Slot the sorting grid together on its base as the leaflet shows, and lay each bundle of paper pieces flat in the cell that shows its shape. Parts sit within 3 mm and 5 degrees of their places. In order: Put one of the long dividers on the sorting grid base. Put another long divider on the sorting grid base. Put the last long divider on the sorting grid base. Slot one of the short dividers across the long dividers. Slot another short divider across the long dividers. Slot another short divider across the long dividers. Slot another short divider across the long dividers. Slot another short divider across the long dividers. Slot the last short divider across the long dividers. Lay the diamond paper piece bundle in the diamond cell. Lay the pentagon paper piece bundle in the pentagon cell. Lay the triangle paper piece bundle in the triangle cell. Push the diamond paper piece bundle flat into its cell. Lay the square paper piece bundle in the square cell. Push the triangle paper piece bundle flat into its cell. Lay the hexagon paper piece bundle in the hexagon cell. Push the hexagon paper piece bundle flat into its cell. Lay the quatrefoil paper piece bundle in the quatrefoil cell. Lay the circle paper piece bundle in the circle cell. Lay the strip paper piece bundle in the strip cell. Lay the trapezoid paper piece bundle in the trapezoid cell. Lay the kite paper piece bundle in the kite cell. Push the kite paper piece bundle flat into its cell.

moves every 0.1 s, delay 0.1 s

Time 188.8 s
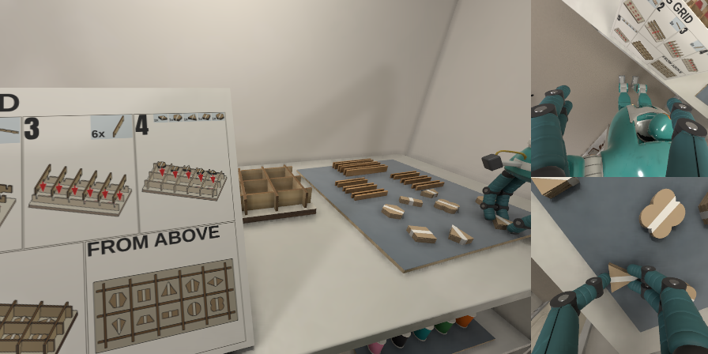C525 R621561326500600500522500598022t500479646i512518648m488518647e616435294 L431454239500600500569500572126t500575645i512426647m488426647e398431183 E454525

Ri500493499
Rt500501500i500493499
Ri500493499
Ri500493499
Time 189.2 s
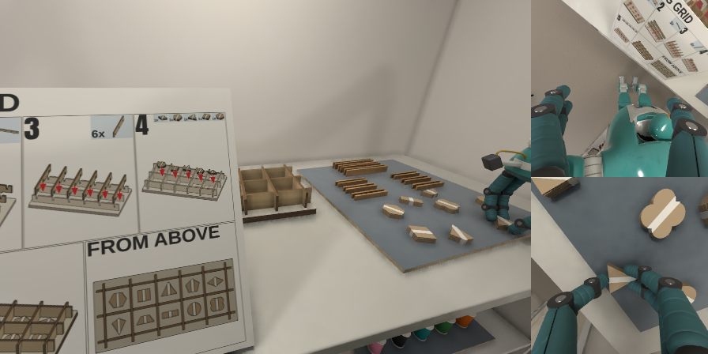C525 R621561326500600500522500598021t500478646i512513647m488518646e616435294 L431454239500600500569500572126t500575645i512426647m488426647e398431182 E454525

R500499500i500493499
R500494500i500492499
R501487500t500504499i500496498m500499500
R501479500t500505499m500498500
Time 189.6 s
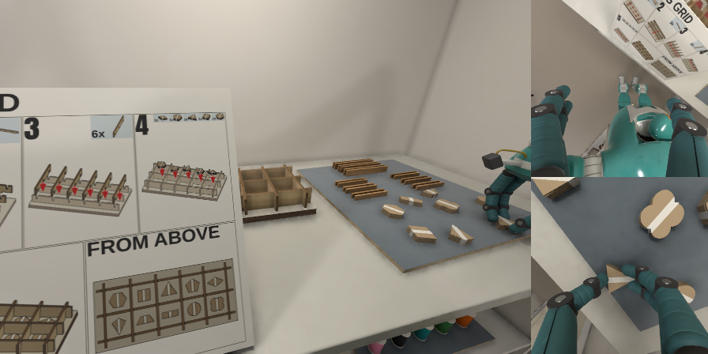C525 R621560327500600500522500598021t500477646i512511648m488518646e616435294 L431454239500600500569500572126t500575645i512426647m488426647e398431183 E454525

R499474500t500505498
R494472500m500498499
R487473502500499500500
R473480506500497500500
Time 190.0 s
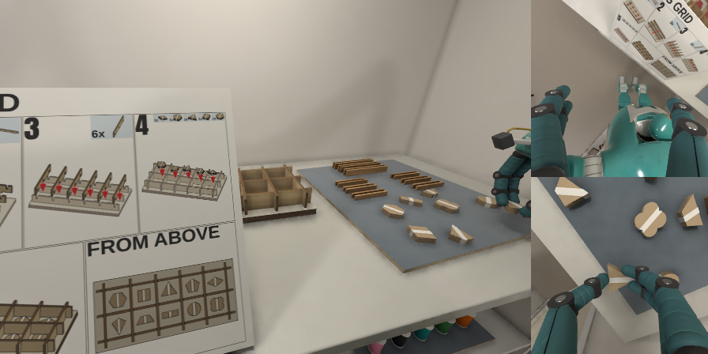C525 R620549326500600500522500598020t500478646i512511647m488518647e615428286 L431454239500600500569500572126t500575645i512426647m488426647e398431183 E454525

R460488510500496500500
R453495511500496500500
R450498512500496501500
R449499512500496501500
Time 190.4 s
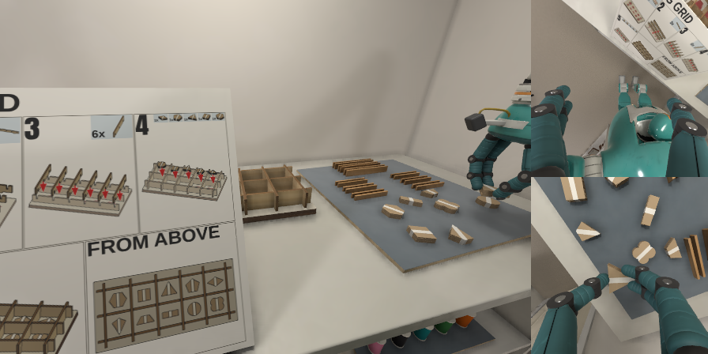C525 R605543330501600500517500599020t500478645i512511647m488518646e611424288 L431454239500600500569500572126t500575645i512426647m488426647e398431183 E454525

R449499513500496500500
R450500512500496500500e496511520
R450501512500496501500
R450500512500495501500
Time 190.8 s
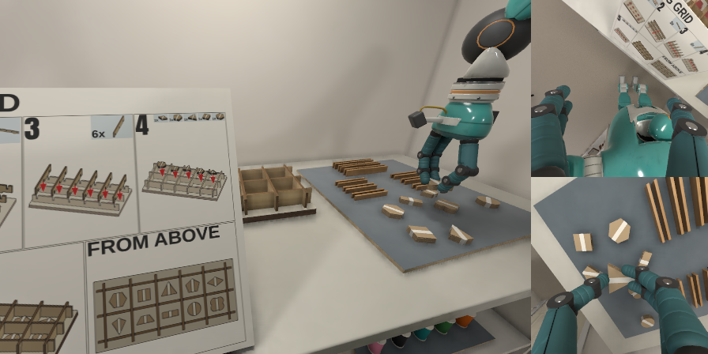C525 R583543335500600500511500599020t500478645i512511647m488518646e608426296 L431454239500600500569500572126t500575645i512426647m488426647e398431183 E454525

R450500511500495500500
R451501511500496500500
R450502512500496501500
R451501512500496501500
